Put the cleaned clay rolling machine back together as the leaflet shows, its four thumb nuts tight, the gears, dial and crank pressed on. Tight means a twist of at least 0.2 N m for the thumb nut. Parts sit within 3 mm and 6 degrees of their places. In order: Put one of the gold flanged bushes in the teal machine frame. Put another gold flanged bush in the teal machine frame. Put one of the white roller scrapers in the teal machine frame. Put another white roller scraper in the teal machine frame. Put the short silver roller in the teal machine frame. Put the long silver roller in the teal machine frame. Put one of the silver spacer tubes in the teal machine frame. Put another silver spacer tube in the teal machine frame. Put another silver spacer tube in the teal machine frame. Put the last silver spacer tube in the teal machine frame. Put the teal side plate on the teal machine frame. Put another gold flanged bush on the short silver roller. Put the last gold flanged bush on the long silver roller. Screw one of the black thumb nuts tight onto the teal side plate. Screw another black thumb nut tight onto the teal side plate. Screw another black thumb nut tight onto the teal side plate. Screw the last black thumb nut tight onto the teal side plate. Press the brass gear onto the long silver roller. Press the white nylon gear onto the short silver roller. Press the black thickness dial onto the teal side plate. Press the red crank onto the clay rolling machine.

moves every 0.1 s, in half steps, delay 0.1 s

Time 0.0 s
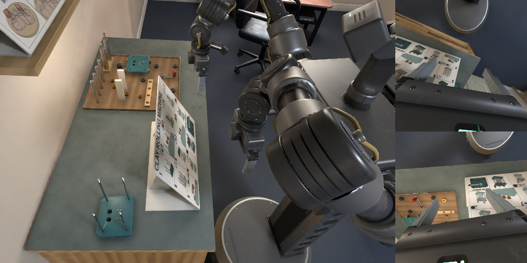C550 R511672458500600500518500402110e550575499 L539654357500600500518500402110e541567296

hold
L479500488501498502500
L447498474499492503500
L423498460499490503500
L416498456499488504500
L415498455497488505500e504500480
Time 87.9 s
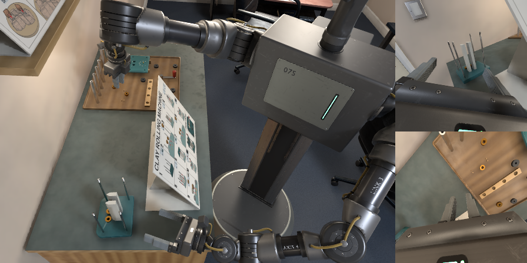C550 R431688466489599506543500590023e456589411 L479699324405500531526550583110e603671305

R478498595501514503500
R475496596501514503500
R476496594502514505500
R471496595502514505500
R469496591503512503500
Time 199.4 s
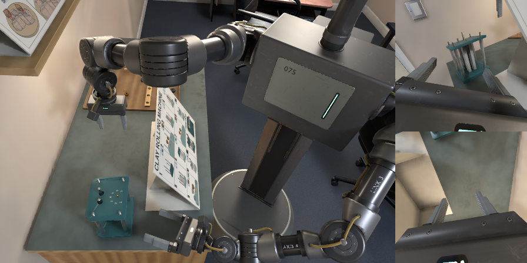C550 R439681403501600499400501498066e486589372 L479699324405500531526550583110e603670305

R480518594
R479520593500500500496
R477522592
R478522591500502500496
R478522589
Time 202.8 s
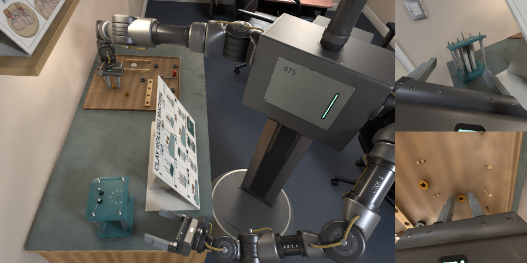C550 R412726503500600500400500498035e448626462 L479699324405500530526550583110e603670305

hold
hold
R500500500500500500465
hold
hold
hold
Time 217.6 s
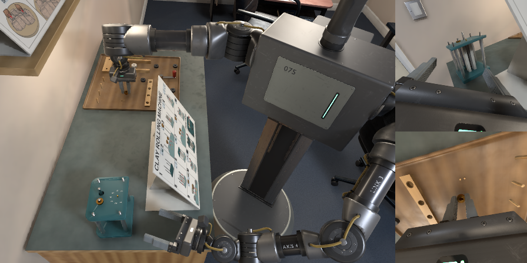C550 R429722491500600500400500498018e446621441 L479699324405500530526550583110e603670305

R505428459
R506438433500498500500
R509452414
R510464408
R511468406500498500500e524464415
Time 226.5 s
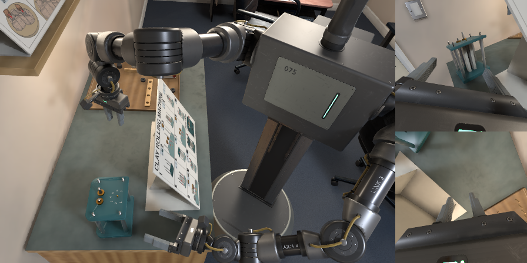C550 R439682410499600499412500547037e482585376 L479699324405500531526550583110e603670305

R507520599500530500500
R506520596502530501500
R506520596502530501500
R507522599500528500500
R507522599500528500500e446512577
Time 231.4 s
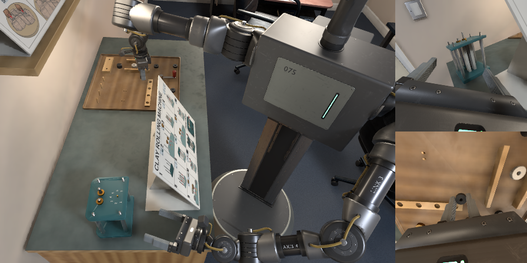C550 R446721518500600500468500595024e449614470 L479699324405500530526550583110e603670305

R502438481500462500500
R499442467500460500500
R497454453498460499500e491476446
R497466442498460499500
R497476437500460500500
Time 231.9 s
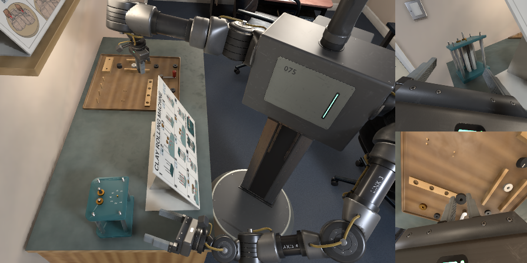C550 R445707510500600500438500578024e447609458 L479699324405500530526550583110e603670305

R498480436500460500500
R496478435500460500500
R498478436500460500500
R496478435501460498500
R495478437499460497500
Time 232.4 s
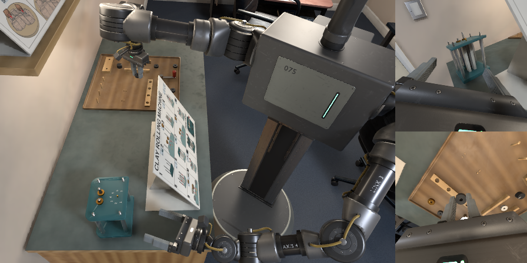C550 R445701494499600500414499551024e446606440 L479699324405500530526550583110e602670305

R495478437498460499500e512464444
R497480437500460500500e514456447
R498478436500460500500
R498476436500460500500
R496478435500462500500
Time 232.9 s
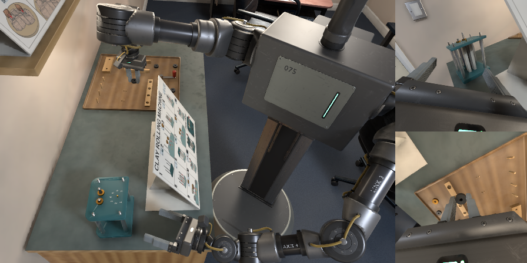C550 R444695477499600500401499517024e449599425 L479699324405500530526550583110e602670305

R496478435500462500500
R496480435500460500500
R498480436500460500500
R498482436500460500500
R499482434498460499500
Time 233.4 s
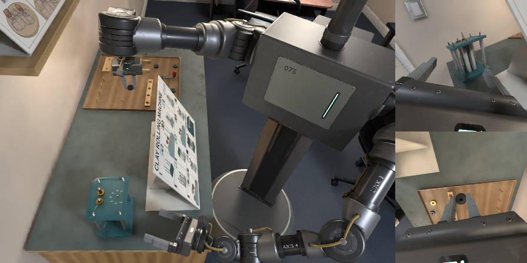C550 R443690461499600500402499482024e455596408 L479699324405500530526550583110e602670305

R499484432499460497500
R500484435500462500500
R503486434500460500500
R503486434500460500500e540486450
R503488434500460500500e542470459
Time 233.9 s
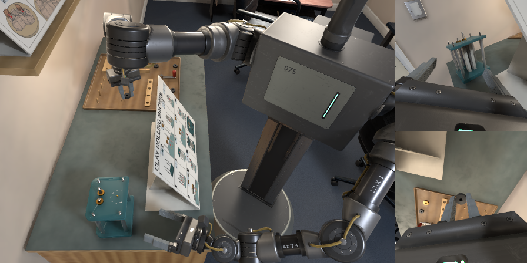C550 R443686444500600500414500448024e464594393 L479699324405500530526550583110e602670305

R503490434500460500500e543466462
R503490434500460500500
R503492434500462500500
R504492432500460500500
R505492430500460500500
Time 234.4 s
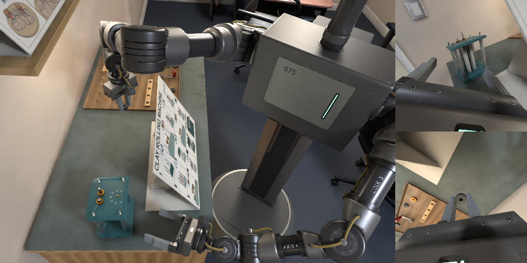C550 R443684426500600500438500422024e475589382 L479699324405500531526550583110e603670305

R506492433500460500500
R507492435498462499500
R506492433498460499500
R504492432500460500500
R504492432500460500500e541494472
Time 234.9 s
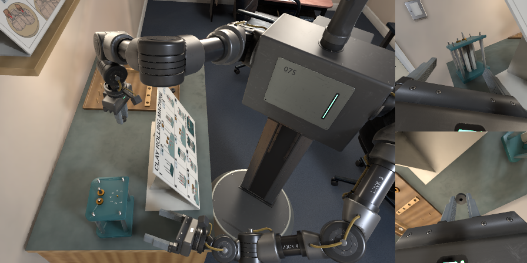C550 R445682409500600500470500405024e486589372 L479699324405500530526550583110e603670305

R504490432500460500500
R503490434499460502500
R505492434500460500500
R507494435500462500500e531494483
R507494435498460499500e530480491
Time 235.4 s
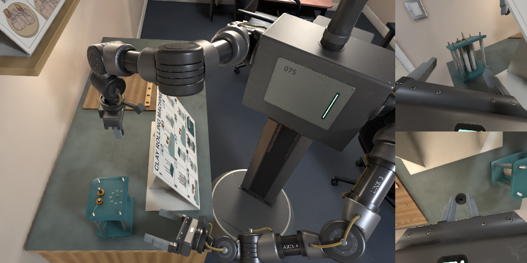C550 R446680391500600500505500400024e496588365 L479699324405500530526550583110e603670305

R507494435497460501500
R507494433500460500500
R508494432500460500500e528500486
R508498432500460500500
R507498433499462502500
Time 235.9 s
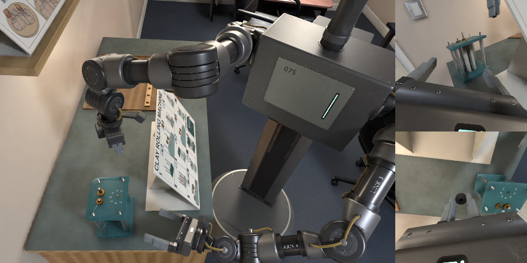C550 R448678374500600500540500408024e503587362 L479699324405500530526550583110e603670305

R510500432500460500500
R510500432500460500500
R512502433500460500500
R512502433498460499500
R512502433498460499500
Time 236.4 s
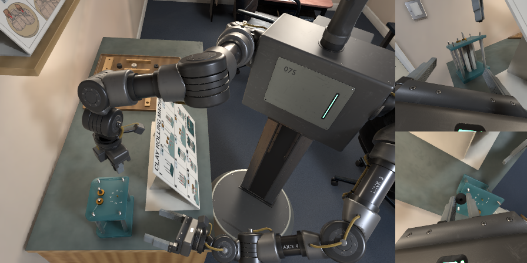C550 R451679357500600500570500428024e509589359 L479699324405500530526550583110e603670305

R512502433499462502500
R512502433499460502500e507508494
R512502433500460500500
R511502435498462499500
R513504436498472499500
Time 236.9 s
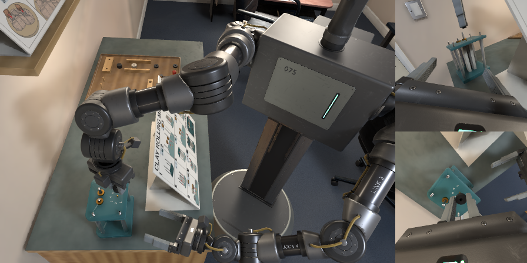C550 R454679339500600500590500457024e510592357 L479699324405500530526550583110e603670305

R512506438498482499500
R508514453500492500500
R503524473
R500524489
R499518497
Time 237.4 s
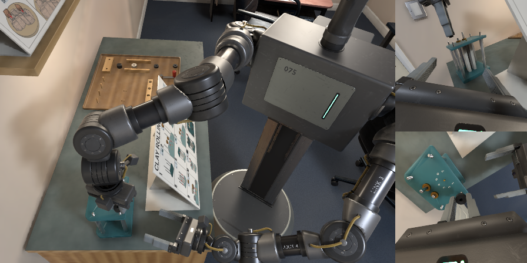C550 R456683327500600500595500468024e508597357 L479699324405500530526550583110e603670305

hold
hold
hold
hold
R499502502
R500504500
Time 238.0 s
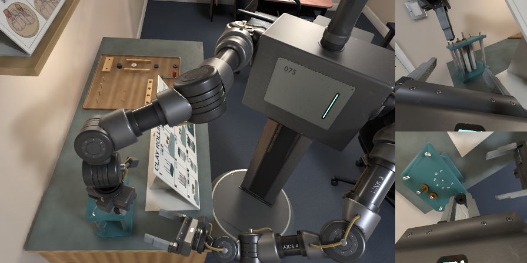C550 R456685327500600500595500468024e507598357 L479699324405500530526550583110e603670305

R500506500
R500506500
hold
R500504500
R500504500
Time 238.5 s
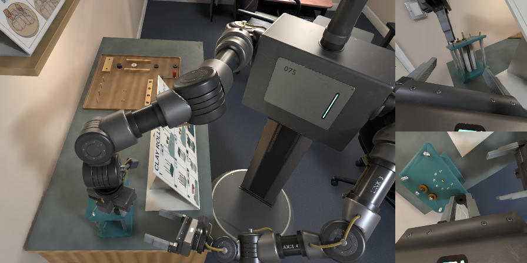C550 R456686327500600500595500468024e507599357 L479699324405500530526550583110e603670305

hold
R499504502
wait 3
R500500500
R500502500
hold
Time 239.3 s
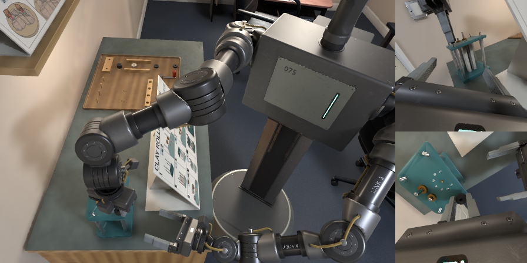C550 R456687327500600500595500467024e507600357 L479699324405500530526550583110e603670305

R499504502
hold
hold
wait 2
R500502500
R500504500
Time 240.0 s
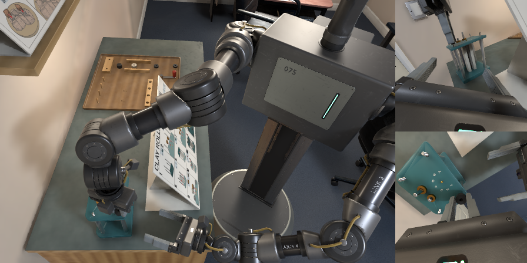C550 R456687327500600500595500468024e507600356 L479699324405500530526550583110e603670305

hold
R500502500
hold
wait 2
R500502500
R500504500
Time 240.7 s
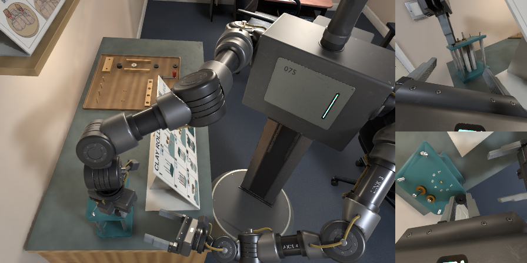C550 R456688327500600500595500467024e507601356 L479699324405500531526550583110e603670305

R500504500
R500502500
hold
hold
R500502500500510500500
R500502500500524500500
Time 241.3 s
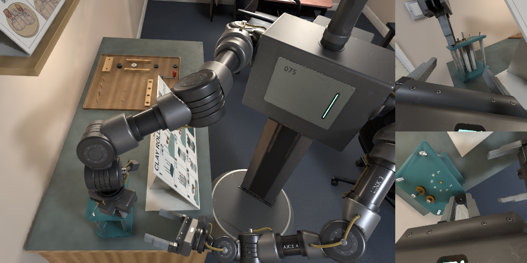C550 R456689327500600500594500467024e507601356 L479699324405500530526550583110e603670305

R500502500500548500500e498486504
R500502500500570500500
R500502500500582500500
R500502500500584500500
R500502500500582500500e495480507
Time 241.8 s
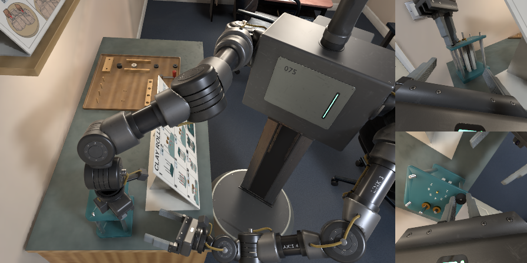C550 R456689327500600500565500424024e506598357 L479699324405500530526550583110e603670305

R500502500500582500500
R500502500500582500500
R500502500500582500500e499498502
R500502500500582500500e503506499
R500502500500582500500
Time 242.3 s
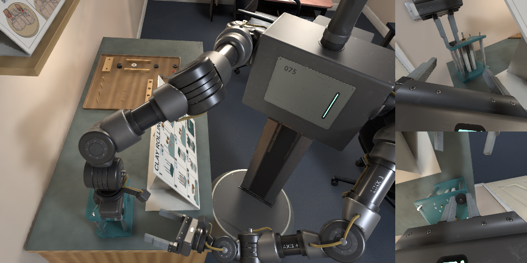C550 R456689327500600500497500400024e505594359 L479699324405500531526550583110e603670305

R500502500500584500500e501502498
R498502499500582500500
R498502499500582500500e501502498
R499502497500582500500e503504499
R499502497500582500500
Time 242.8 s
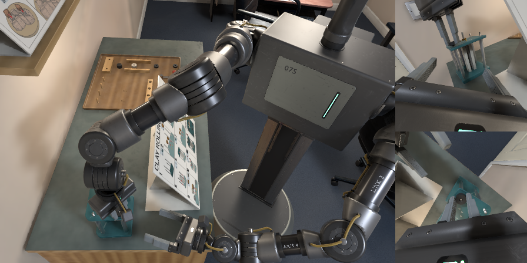C550 R456689328500600500431500428024e505594359 L479699324405500530526550583110e603670305

R499502497499582502500e502500501
R498502499499582502500
R498502499500582500500e501504498
R499502497498582499500
R499502497499578502500e503506497
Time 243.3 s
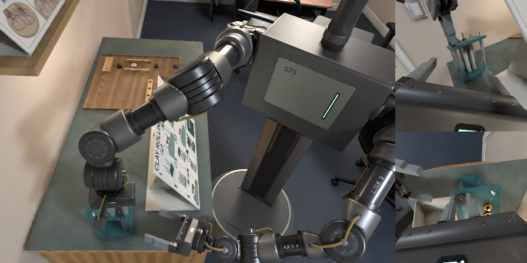C550 R456689328500600500400500493024e505594359 L479699324405500530526550583110e603670305

R499502497499562502500
R499502497500538500500
R498502499500518500500
hold
hold
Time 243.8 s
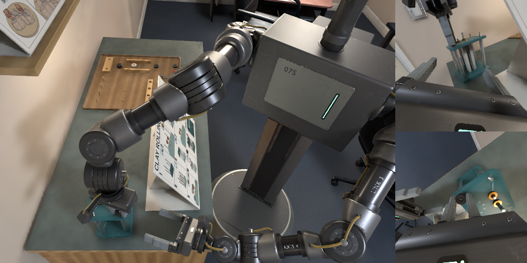C550 R456689328500600500405500532024e505594359 L479699324405500531526550583110e603670305

R499502497499512502500
R499502497499528502500e504506495
R499502497500556500500
R499502497500580500500e502506496
R498502499499592502500
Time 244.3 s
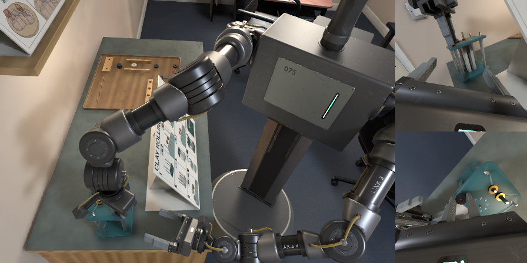C550 R456689328500600500418500558024e505594359 L479699324405500530526550583110e603670305

R498502499499594502500e501502498
R498502499500598500500e499500502
R498502499500598500500e500504500
R498502499499596502500e501504498
R498502499499594502500
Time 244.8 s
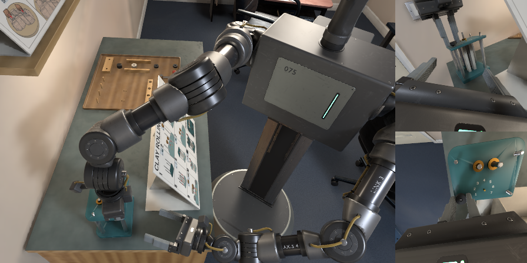C550 R456689327500600500490500599024e505594359 L479699324405500530526550583110e603670305

R498502499500596500500e498500499
R498502499498596499500e498504499
R498502499500596500500
R498502499500596500500
R498502499500594500500
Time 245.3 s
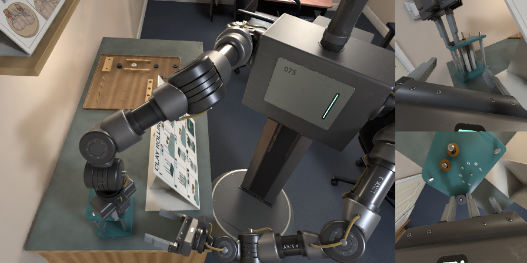C550 R456689327500600500568500573024e505594359 L479699324405500531526550583110e603671305

R497502501500592500500
R497502501500572500500
R497502501500546500500
R497502501499520502500
hold
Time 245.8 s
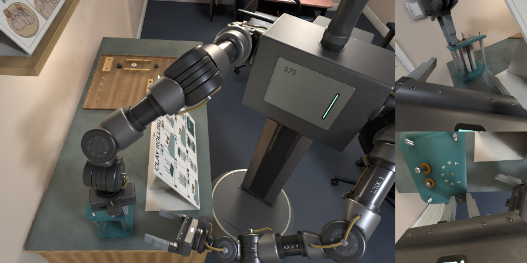C550 R456689327500600500598500521024e503590361 L479699324405500530526550583110e603670305

R498502499500502500500
R498502499500500500500
hold
R497502501500498500515
R497502501500498500508
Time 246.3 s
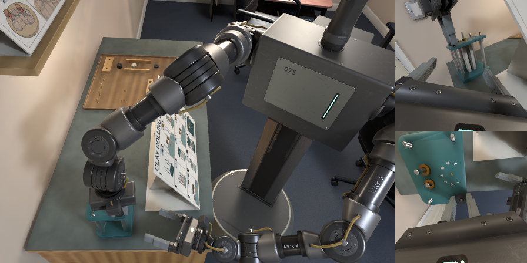C550 R456689327500600500598500519024e503590361 L479699324405500530526550583110e603670305

hold
hold
R503498499500498500500
R503498499500486500500
R500500500500468500500
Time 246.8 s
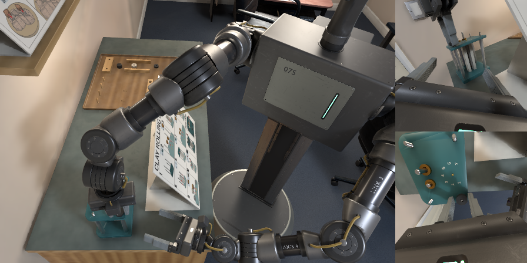C550 R456689327500600500598500521032e503590361 L479699324405500531526550583110e603670305

R500500500500436500500
R500500500500408500500
R500500500499392502500
R499500502500390500500
R500498500500390500500
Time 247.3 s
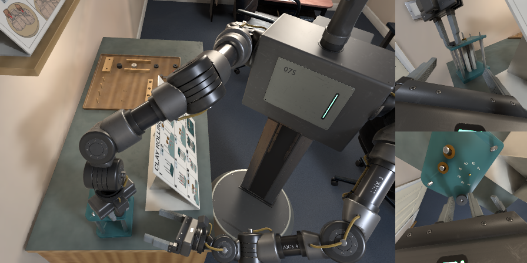C550 R456689327500600500561500579032e505593359 L479699324405500530526550583110e603670305

R500500500500390500500
R500500500500392500500
R502500501500390500500
R502500501500390500500
R502500501500390500500e504514495
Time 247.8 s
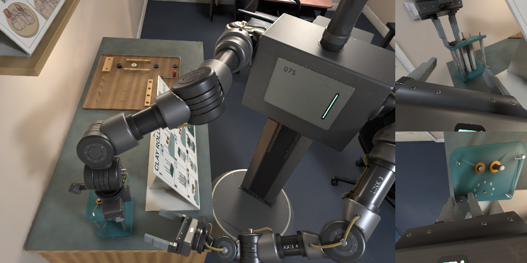C550 R456689327500600500468500595032e507600357 L479699324405500530526550583110e603670305

R500500500500390500500e501504498
R500500500500390500500
R500500500500390500500e500500500
R500500500500390500500
R500498500500390500500e499496502
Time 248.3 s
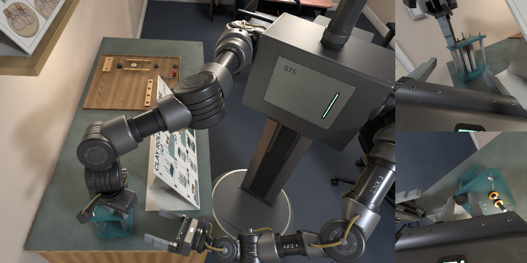C550 R456689327500600500403500526032e507602356 L479699324405500530526550583110e603670305

R502500501500390500500e499494502
R500498500500392500500e500494500
R499500502500392500500e500500500
R500502500500390500500e500500500
R500500500500390500500
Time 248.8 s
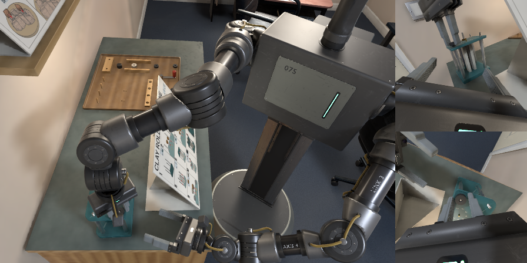C550 R456689327500600500425500434032e507601356 L479699324405500531526550583110e602670305

R500498500500392500500e502500501
R502502501500390500500e499496502
R500498500500390500500e500496500
R499498502500390500500e500498500
R501502503500390500500e500502500
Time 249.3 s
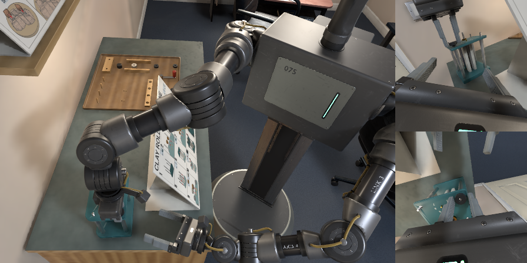C550 R456689327500600500513500401032e507601356 L479699324405500530526550583110e603670305

R500500500500390500500e502500501
R501498498502390501500e500496500
R500500500502394501500
R499500502500420500500
R500500500500448500500
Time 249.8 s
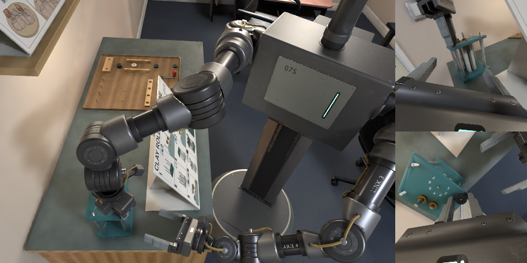C550 R456689327500600500588500453032e507602356 L479699324405500530526550583110e602670305

R501498498500474500500
R502500501
hold
R500500500500502500468
R500500500
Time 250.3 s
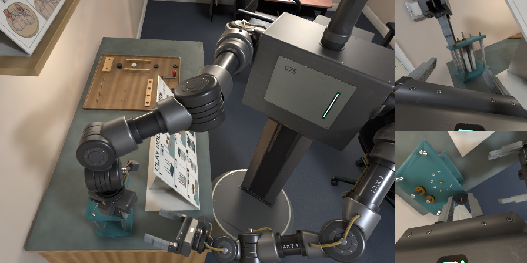C550 R456689327500600500595500468032e508604356 L479699324405500530526550583110e602670305

hold
hold
R499500502500502500500
R499500502500514500500
R499502502500532500500e498488504
R499502502500564500500
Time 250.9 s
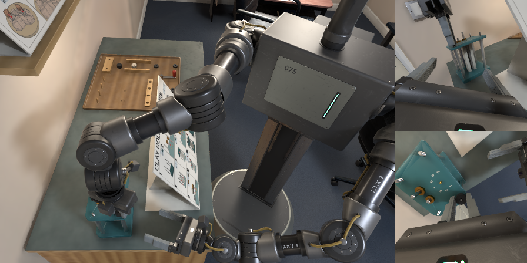C550 R456689327500600500593500464024e507603356 L479699324405500530526550583110e602670305

R499502502500592500500
R500502500500608500500
R500500500500610500500e497474507
R500502500500610500500
R500502500500610500500
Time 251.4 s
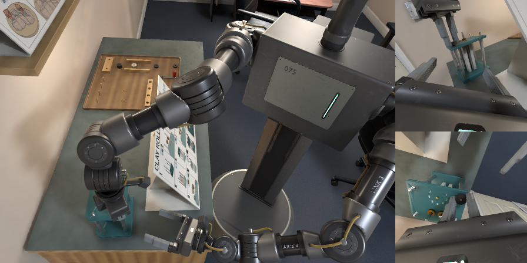C550 R456689327500600500541500409024e506598357 L479699324405500530526550583110e603670305

R500500500498610499500
R500500500500610500500e498490504
R500500500500610500500
R501500498499610502500e503502499
R501500498499610502500e503506497
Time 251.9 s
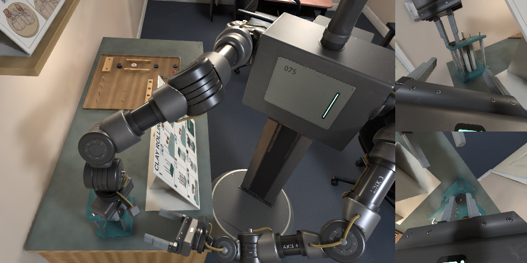C550 R456689328500600500447500415024e505594359 L479699324405500531526550583110e602670305

R501500498499610502500e503504497
R499500497499610502500e501500498
R499500497499610502500e501502498
R499500497499610502500
R499500497499612502500e502498501
